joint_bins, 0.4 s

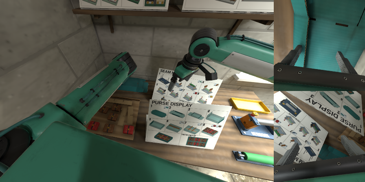R joints 97 32 -81 114 93 -97 32, 513 -84 1203, 14 2 -99, -76 65 -9, 110. L joints 90 -11 128 56 66 60 59, 727 380 894, -2 0 -100, 99 14 -2, 90. Torso joints 741. Base. Head 17 49. Camera 129 22 1529, 63 20 -75, 29 -96 0

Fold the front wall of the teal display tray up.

128 128 128 129 128 128 129 255 140 119 131 155 132 125 114 208 128 128 128 128 128 128
